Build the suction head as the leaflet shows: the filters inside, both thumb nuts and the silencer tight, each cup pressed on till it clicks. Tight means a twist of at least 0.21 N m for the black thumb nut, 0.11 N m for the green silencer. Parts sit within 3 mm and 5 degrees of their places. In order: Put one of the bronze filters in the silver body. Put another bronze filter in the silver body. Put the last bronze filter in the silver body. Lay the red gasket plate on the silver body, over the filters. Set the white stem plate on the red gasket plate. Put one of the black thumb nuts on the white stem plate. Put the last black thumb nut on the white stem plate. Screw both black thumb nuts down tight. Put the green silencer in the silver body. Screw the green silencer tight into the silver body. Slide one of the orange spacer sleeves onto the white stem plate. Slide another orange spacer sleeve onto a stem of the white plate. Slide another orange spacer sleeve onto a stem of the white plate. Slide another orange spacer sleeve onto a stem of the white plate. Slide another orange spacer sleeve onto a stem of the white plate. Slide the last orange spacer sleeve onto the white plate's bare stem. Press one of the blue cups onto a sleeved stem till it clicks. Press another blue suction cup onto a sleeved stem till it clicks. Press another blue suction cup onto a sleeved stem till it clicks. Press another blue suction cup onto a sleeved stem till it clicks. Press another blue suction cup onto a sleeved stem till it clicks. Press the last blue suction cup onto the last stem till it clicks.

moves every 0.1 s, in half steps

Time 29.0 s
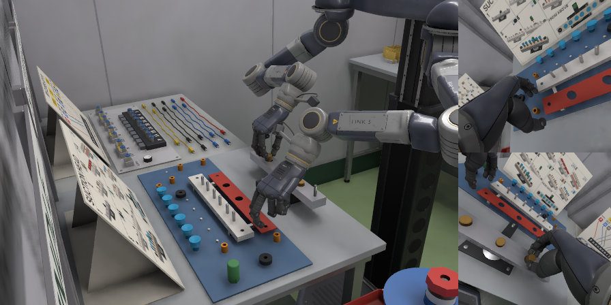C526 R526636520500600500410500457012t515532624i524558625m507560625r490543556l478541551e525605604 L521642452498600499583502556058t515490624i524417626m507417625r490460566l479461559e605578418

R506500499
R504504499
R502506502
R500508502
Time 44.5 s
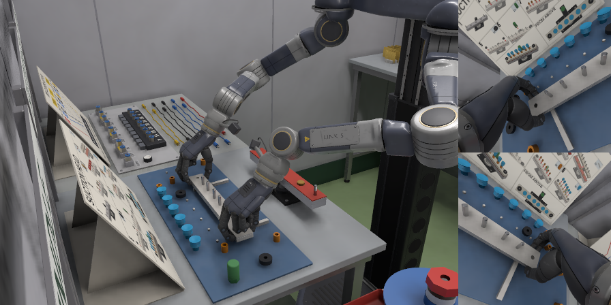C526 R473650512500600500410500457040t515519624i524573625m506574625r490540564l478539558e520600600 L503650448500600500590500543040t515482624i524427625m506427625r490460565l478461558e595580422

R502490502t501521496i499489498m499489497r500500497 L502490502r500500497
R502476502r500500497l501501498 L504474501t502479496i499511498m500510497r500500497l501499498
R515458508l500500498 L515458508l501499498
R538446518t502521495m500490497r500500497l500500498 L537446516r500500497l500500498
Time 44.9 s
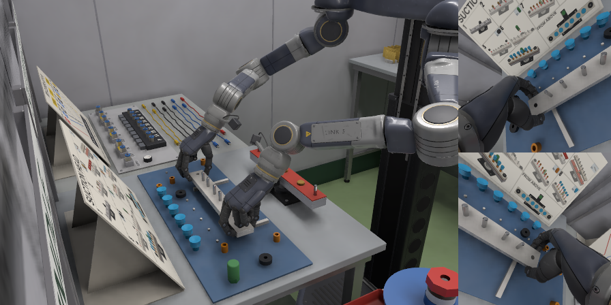C526 R474646513500600500410500457039t515519624i524573625m506573625r490540561l479540555e520599601 L504645449500600500591500543039t515481624i524427625m506427625r490460561l479460555e596578421

R555444527l500500498e503490528 L557444527r500500497l500500498e527474481
R566450531e505492532 L568450533e532474483
R573458534r500501497l500501498e511498531 L573460536r500499497l500499498e534482484
R575466536e515502530 L575466536e535488488
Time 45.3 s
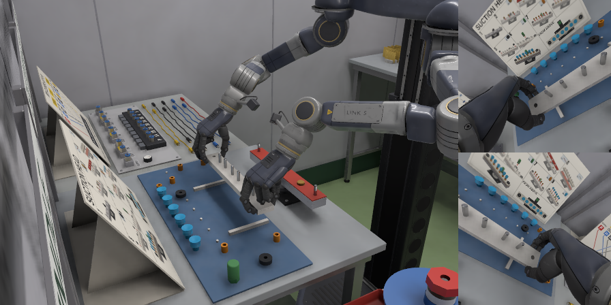C526 R488635519499600499410499457039t515519624i524573625m506573625r490540558l479540553e522598609 L518635455499600500590500543039t515481624i524427625m506427625r490460558l479460553e604574417

R575470538e517504530 L577470538e533490488
R577472538e519506527 L579472537r499499499l500499499e529492491
R579476537r499501499l500501499e518506525 L582476539e527494493
R579482537e520506523 L582480539e523496494
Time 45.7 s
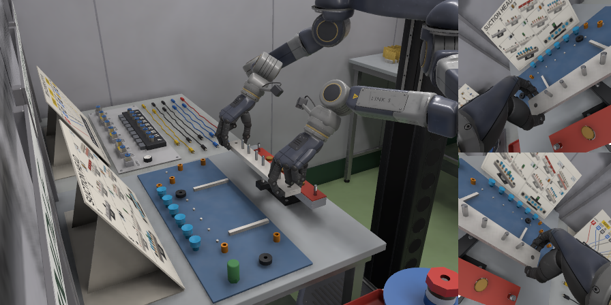C526 R504629527499600499410499457039t515519624i524573625m506573625r490541557l478541552e527600615 L535629463499600500590500543039t516481624i524427625m506427625r490458556l478458551e611572415

R575488536e520508521 L575486536t501479495r500498499e520500497
R564494532 L566494531e514502500
R548504522 L549504524500498498500
R531510513502498498500 L529510515
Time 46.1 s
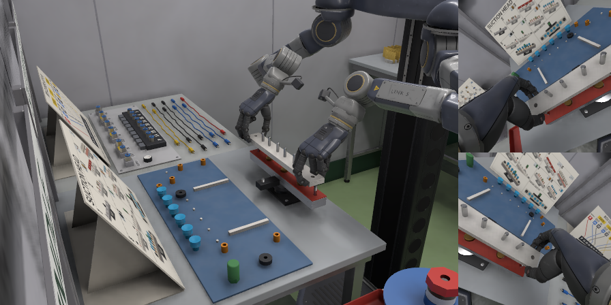C526 R518628534499600499410499457039t515519624i524573625m506573625r490542556l478542551e531602620 L548627470499600500590500543039t515481624i524427625m506427625r490457556l478458551e615573415

R515510508 L515510508
L507504503
hold
hold
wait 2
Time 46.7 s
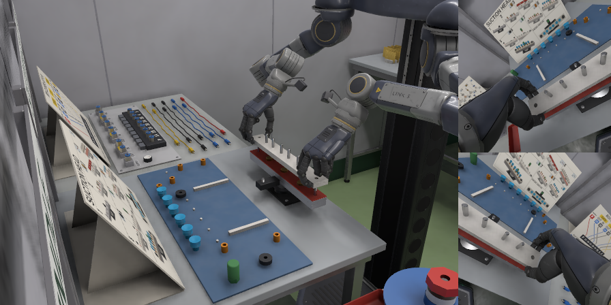C526 R520629535500600500410500456039t515519624i524573625m506573625r490542556l478542551e532602621 L550629471500600500590500544039t515481624i524427625m506427625r490457556l478458551e615574415

R500502502 L502502502
R500504502 L502504502
R500506502 L500506502
R500508500 L500508500
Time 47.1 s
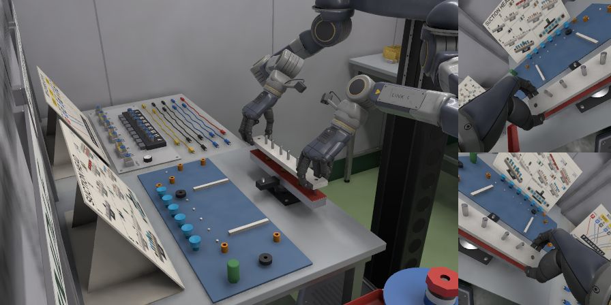C526 R519631535500600500410500456039t515519624i524573625m506573625r490542556l478542551e533602621 L550630471500600500590500544039t515481624i524427625m506427625r490457556l478458551e615574415

R502508500 L502508500
R502508502 L504508501
R502508502 L502508502
R502508502 L502508500
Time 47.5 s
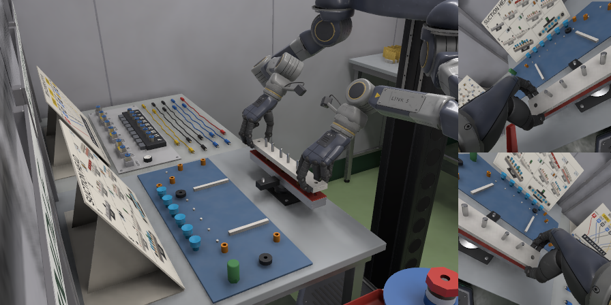C526 R519633535500600500410500456039t515519624i524573625m506573625r490542556l478542551e534603622 L550632471500600500590500544039t515481624i524427625m506427625r490457556l478458551e616576415

hold
L502500502
hold
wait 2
R502500502
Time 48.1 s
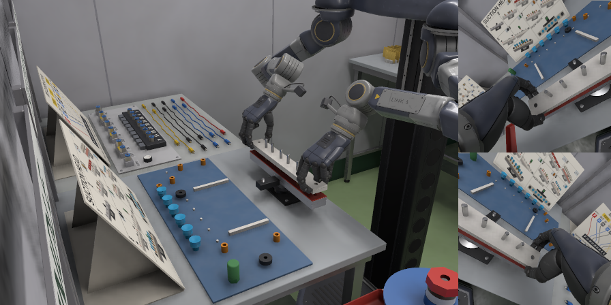C526 R519633535501600500410500456039t515519624i524573625m506573625r490542556l478542551e534603622 L550633471500600500590500544039t515481624i524427625m506427625r490457556l478458551e616576415

R502502502 L500502500
R502504502 L500504500
R500506500 L502506502
R500506500 L502506502
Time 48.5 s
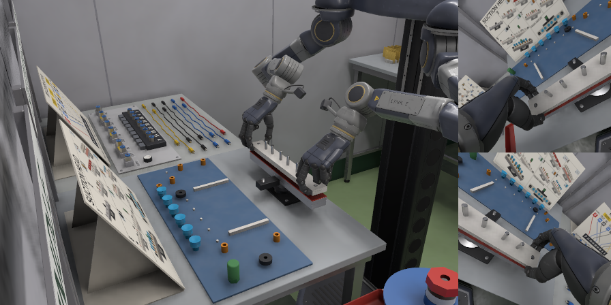C526 R519635535501600500410501456039t515519624i524573625m506573625r490542556l478542551e535603622 L550634471500600500590500543039t515481624i524427625m506427625r490457556l478458551e616577415

R502506502 L502508500
R502508502 L502508500
R502508502 L502506502
R502506502 L502506502
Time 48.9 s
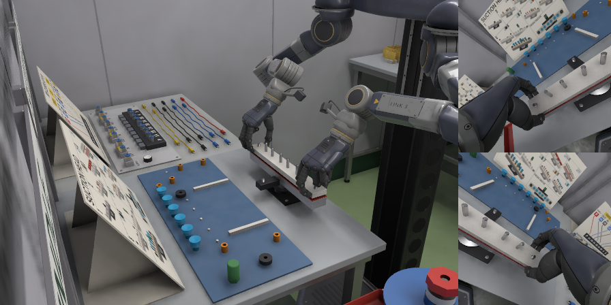C526 R519637535501600500410500456039t515519624i524573625m506573625r490542556l478542551e536604623 L550636471500600500590500543039t515481624i524427625m506427625r490457556l478458551e616578416

R502506502 L502506500
L502504500
hold
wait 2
R502500500t500511498i499495499m500495499r500501500 L502500502t501489498i499506499m500505499
